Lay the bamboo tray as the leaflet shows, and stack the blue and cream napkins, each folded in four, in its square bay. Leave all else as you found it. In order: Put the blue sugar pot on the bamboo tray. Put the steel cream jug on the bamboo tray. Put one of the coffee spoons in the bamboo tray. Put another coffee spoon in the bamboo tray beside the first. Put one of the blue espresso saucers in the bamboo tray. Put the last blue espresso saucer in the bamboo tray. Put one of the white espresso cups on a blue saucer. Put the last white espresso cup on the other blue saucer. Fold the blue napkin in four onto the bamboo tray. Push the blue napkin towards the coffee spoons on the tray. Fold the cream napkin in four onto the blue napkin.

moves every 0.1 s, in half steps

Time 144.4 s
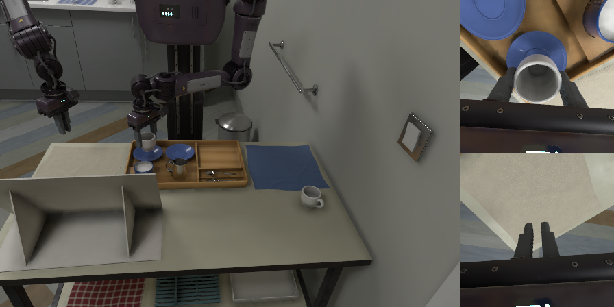C535 R375648478500600499459500409012e333544528 L435669500500600500444500417060e514616543

L501498502
hold
L501500502
L503504503
L503508503
L503510503
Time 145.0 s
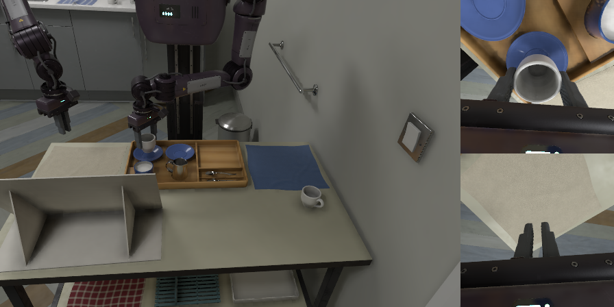C535 R375648478500600499459500409012e333544528 L435671501500600500444501417060e514616543

L503510503
L501510502
L501510502
L501510502
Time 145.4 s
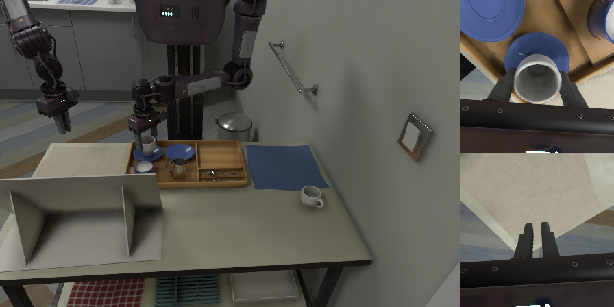C535 R375648478500600499459500409012e333544528 L435673501500600500444501417060e515616543

L503508503
L503504503
L501502502
L503502500
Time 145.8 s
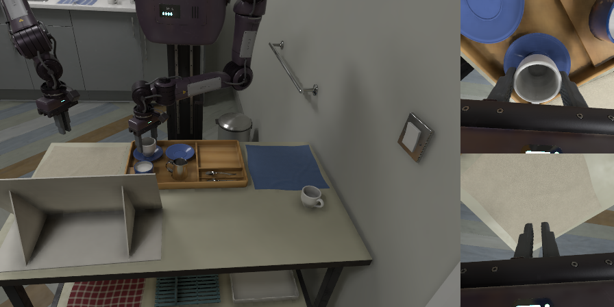C535 R375648478500600499459500409012e333544528 L435675500500600500444500417060e515616542

L501504502
hold
L501502504
L503502503
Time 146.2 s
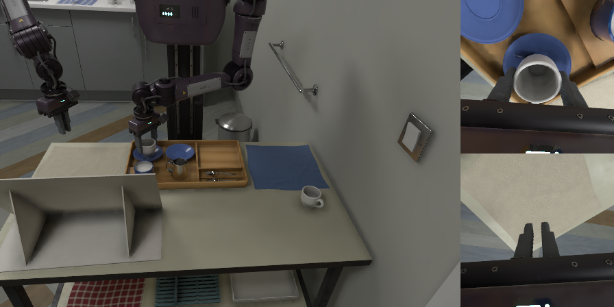C535 R375648478500600499459500409012e333544528 L435675501500600500444500417060e515616542

L503504503
L503498503
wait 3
L501498502
hold
L501498502500502500528
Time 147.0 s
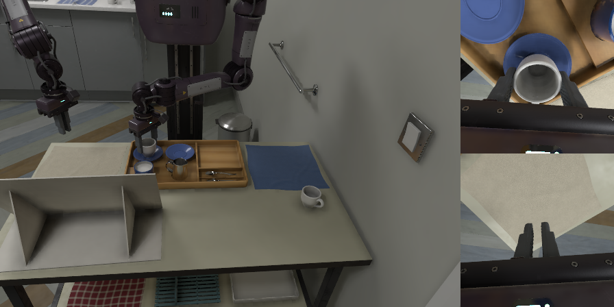C535 R375648478500600499459500409012e333544528 L435675501500600500444501417060e515616542

hold
hold
hold
hold
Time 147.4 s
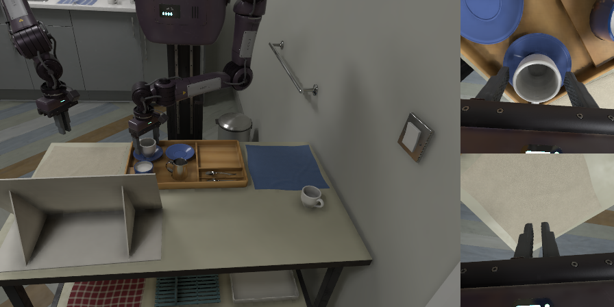C535 R375648478500600499459500409012e333544528 L435675501501600500443501418087e515616542

hold
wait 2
L501494502
L503490500
L503484500
